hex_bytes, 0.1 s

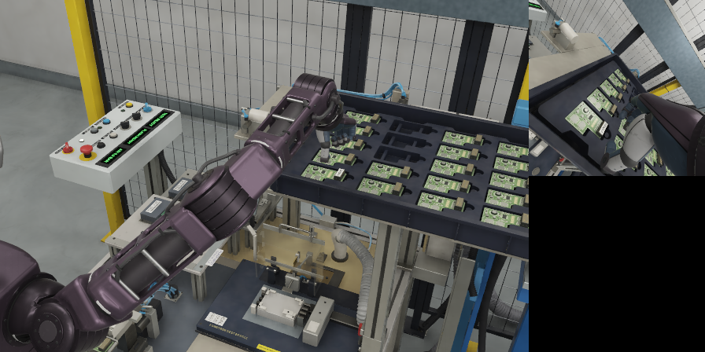R 132 620 969, 12 99 -4, 42 -1 91, 25, tips 13 14 91, 13 65 91, 5 37 63, -8 34 56, -18 33 50. Camera 1212, 0 57 82, 100 0 0

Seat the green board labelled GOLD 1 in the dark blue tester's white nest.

7FD85B88C800800800B0A800800800800800800800800800800800800800800800
